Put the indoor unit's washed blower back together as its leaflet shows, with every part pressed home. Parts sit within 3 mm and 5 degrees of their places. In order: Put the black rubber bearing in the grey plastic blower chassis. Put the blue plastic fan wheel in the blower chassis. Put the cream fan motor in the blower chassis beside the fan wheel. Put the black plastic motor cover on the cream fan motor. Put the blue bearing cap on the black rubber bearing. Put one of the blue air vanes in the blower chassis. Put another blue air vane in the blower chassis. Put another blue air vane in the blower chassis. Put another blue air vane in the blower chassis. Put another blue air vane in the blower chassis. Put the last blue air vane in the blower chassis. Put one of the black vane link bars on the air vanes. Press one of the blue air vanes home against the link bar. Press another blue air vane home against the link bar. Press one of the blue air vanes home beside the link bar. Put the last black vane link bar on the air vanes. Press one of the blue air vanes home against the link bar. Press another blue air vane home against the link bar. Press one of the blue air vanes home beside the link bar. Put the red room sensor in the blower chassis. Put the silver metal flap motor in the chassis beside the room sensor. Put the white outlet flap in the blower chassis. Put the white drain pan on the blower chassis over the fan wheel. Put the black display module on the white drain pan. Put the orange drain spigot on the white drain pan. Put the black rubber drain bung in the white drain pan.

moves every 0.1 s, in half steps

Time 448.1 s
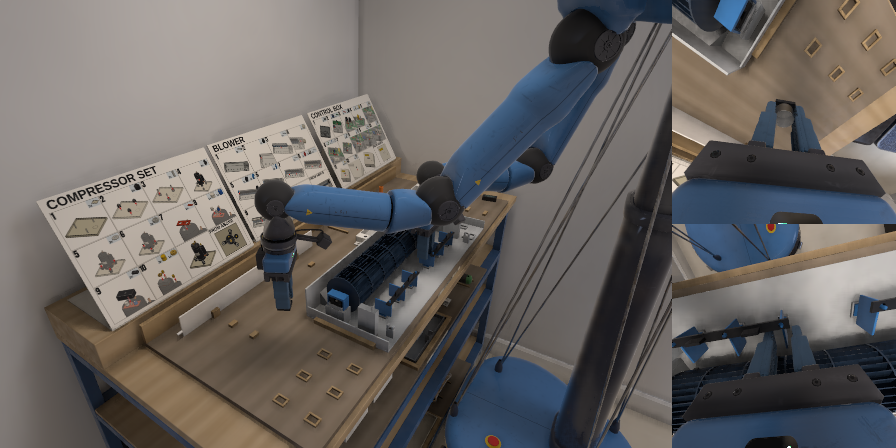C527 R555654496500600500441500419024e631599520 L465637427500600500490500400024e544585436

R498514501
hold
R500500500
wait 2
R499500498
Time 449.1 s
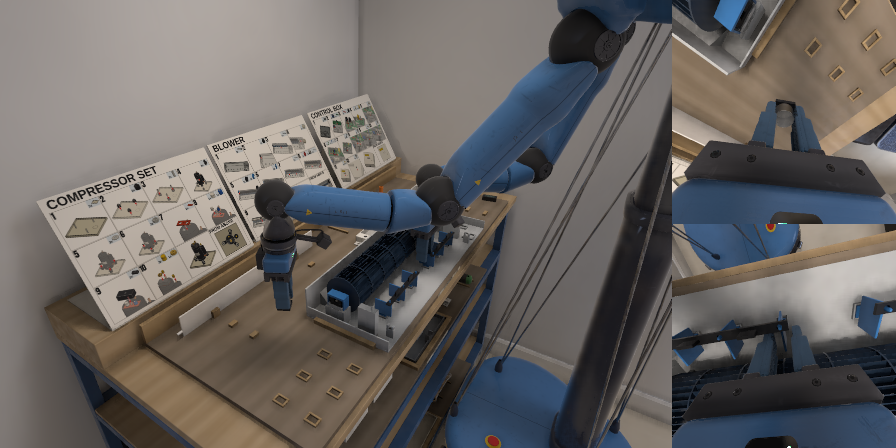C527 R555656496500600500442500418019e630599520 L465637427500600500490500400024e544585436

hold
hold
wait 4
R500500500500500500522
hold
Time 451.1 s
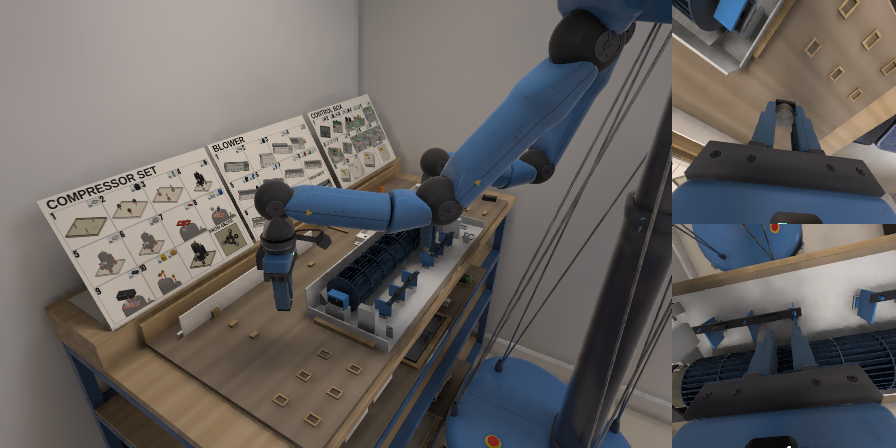C527 R558647501500600499442499418024e633600522 L465637427500600500490500400024e544585436

R533500543
R536502543
R528508536
R513520522
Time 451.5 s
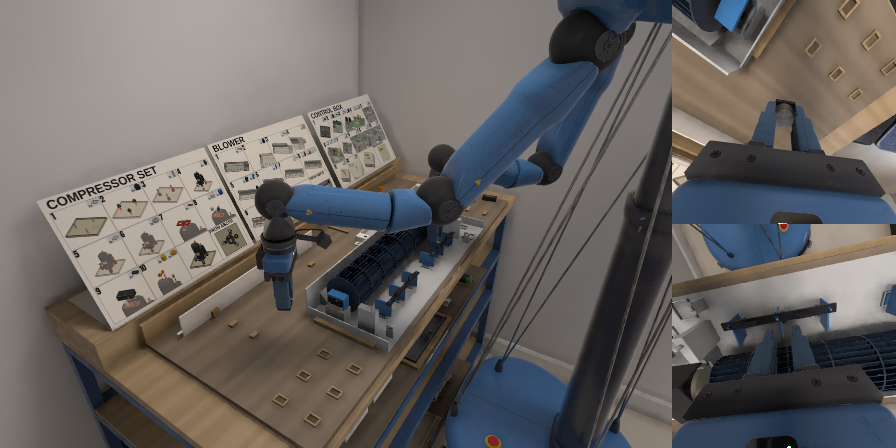C527 R565648509500600499442499418024e641603526 L465637427500600500490500400024e544585436

R504528509
R500530503
R500528500
R500522500
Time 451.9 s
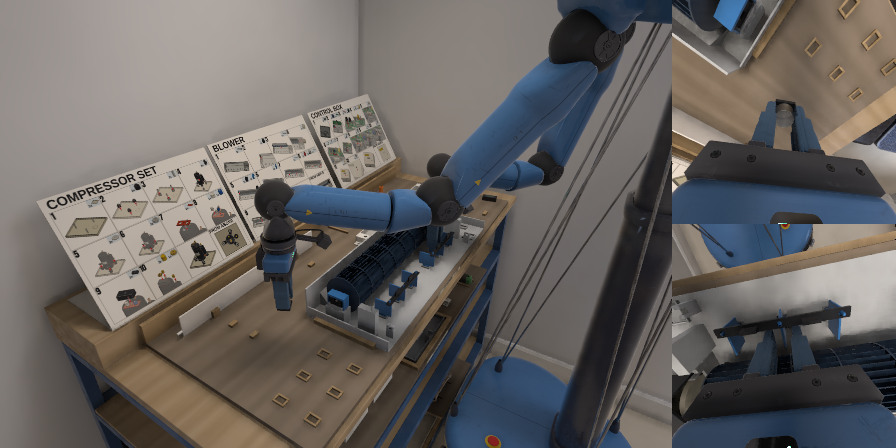C527 R565655510500600500442500418024e642604527 L465637427500600500490500400024e544585436

R502514499501502502500
hold
R500500500500500500500
hold
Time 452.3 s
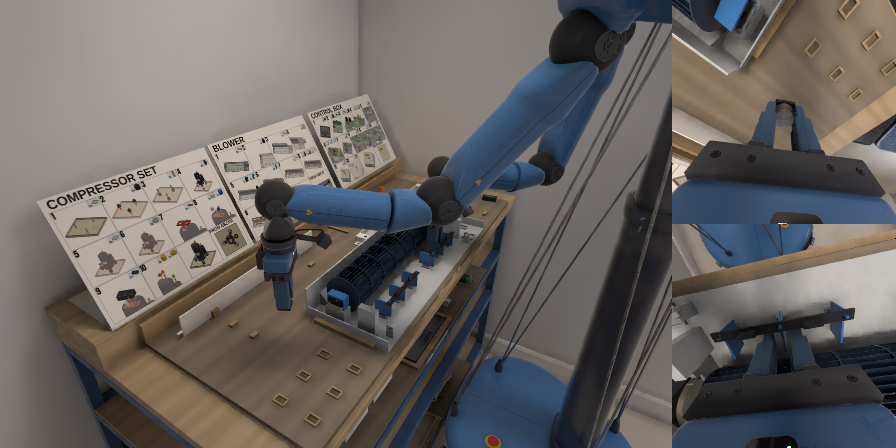C527 R565656510500600500442500419024e642604527 L465637427500600500490500400024e544585436

hold
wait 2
R499498498
hold
hold
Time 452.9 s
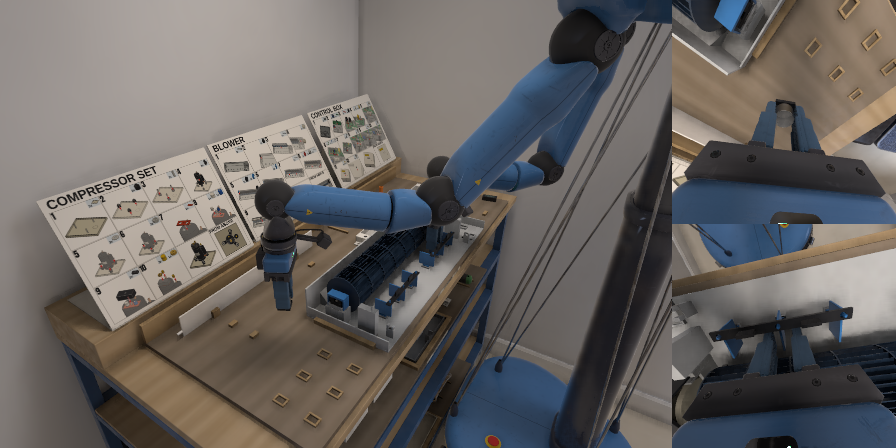C527 R564656510500600500442500419024e642604526 L465637427500600500490500400024e544585436

hold
R501500502500500500476
R502500503
hold
hold
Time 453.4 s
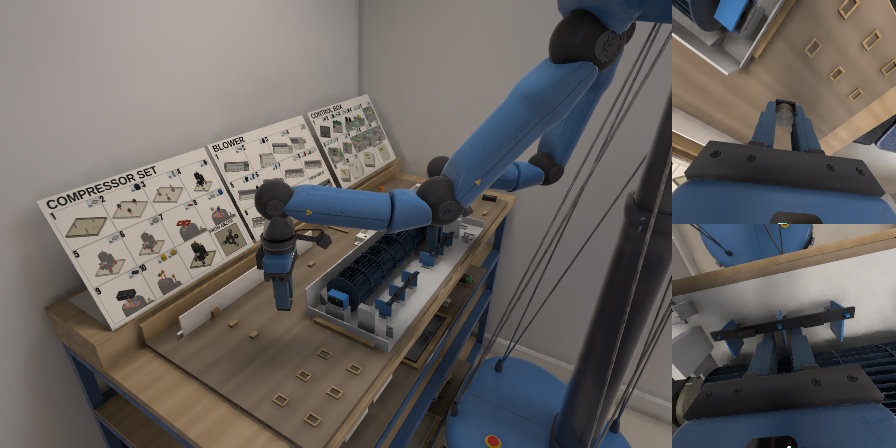C527 R564656510500600500442500419020e642604527 L465637427500600500490500400024e544585436

hold
hold
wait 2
R500502500
R502504499
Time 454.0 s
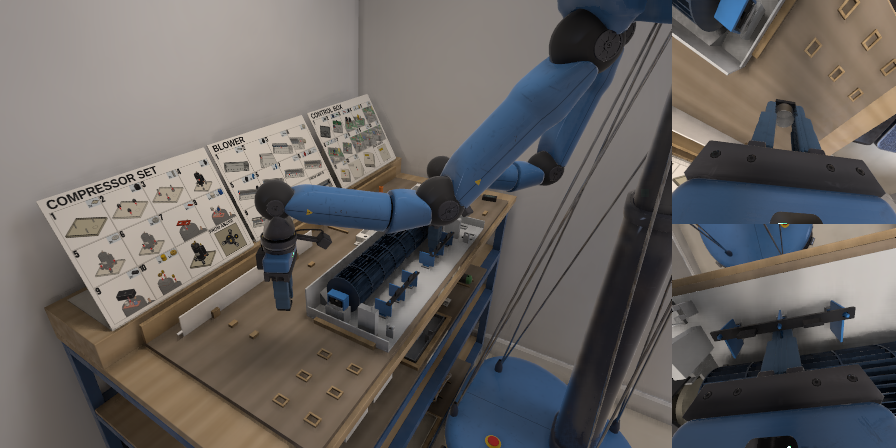C527 R564656510500600500442500419002e642604527 L465637427500600500490500400024e544585436

hold
R502506499
R502510499
R503512500
R500500500
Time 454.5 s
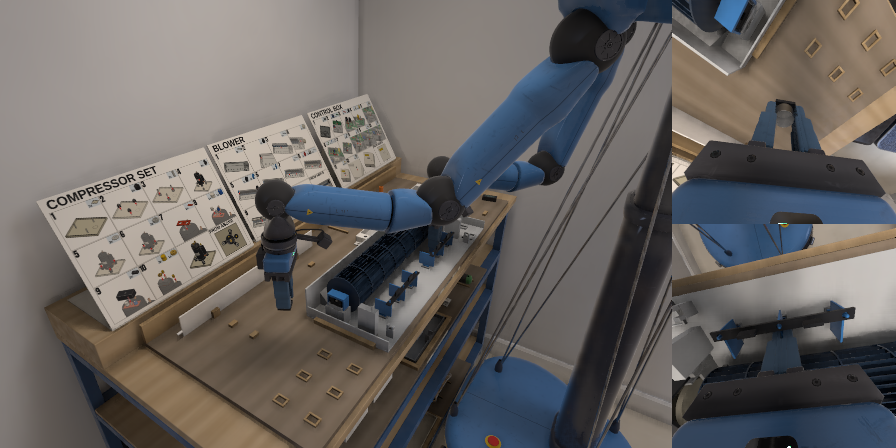C527 R564656510500600500442500419002e642604527 L465637427499600500490500400024e544585436

hold
R500500500
hold
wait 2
R503500500500500500514
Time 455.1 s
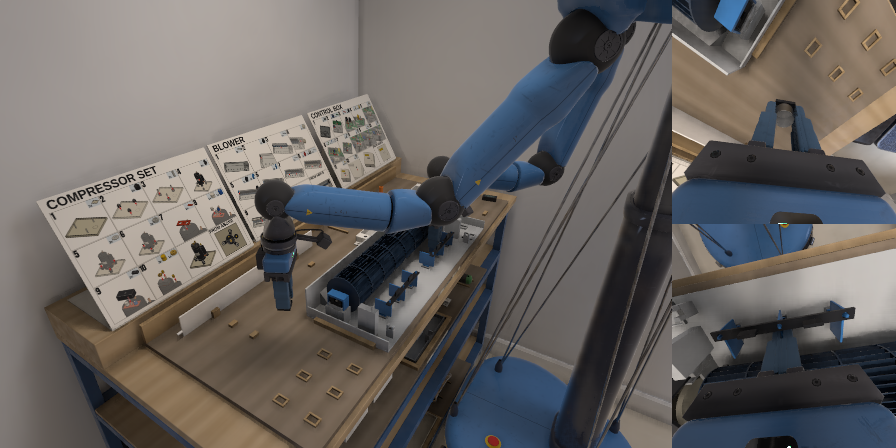C527 R565656510500600500442500419002e642604527 L465637427500600500490500400024e544585436

R503500500500500500512
hold
hold
hold
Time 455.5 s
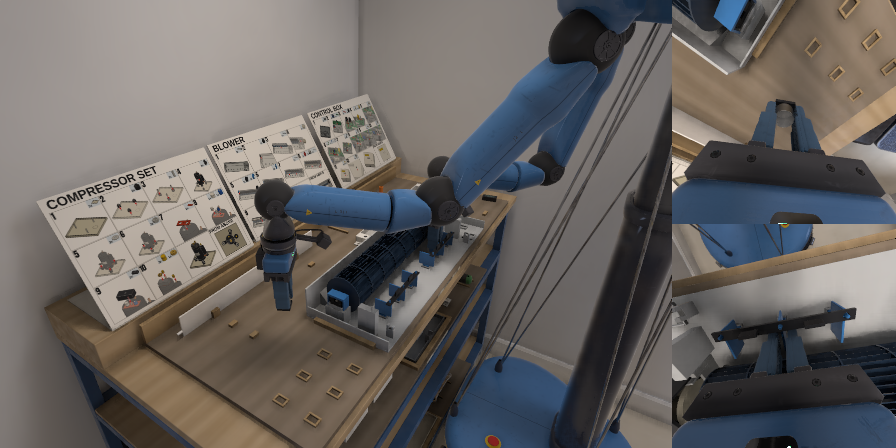C527 R565656510500600500442500419013e643604527 L465637427500600500490500400024e544585436

hold
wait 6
R500500500500500500486
hold
hold
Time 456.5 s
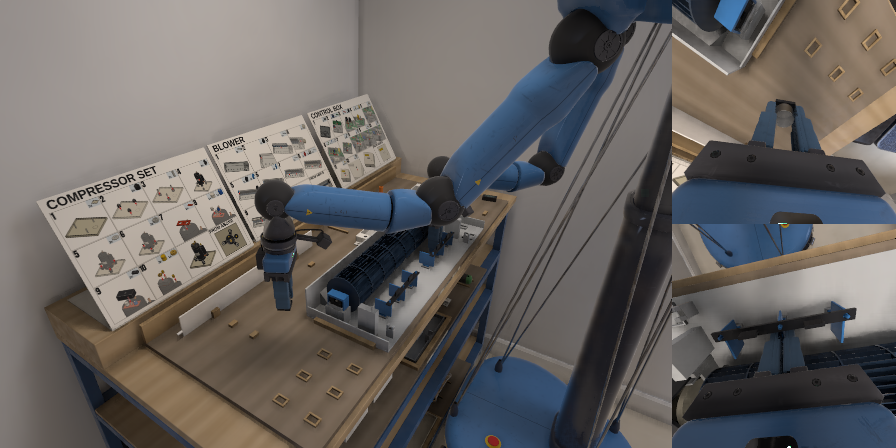C527 R565656510500600500442500419003e643604527 L465637427500600500490500400024e544585436

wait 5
R503500500
hold
hold
R504500502500500500522
hold
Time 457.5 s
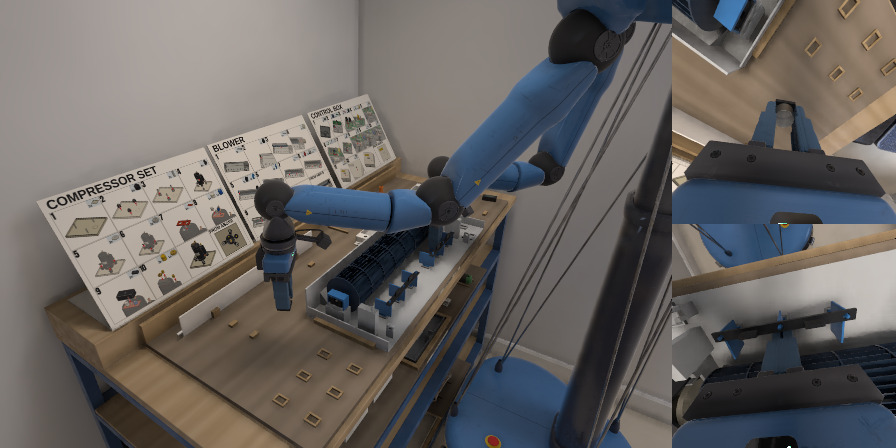C527 R565656510499600500442499419002e643604527 L465637427500600500490500400024e544585436

hold
hold
hold
hold
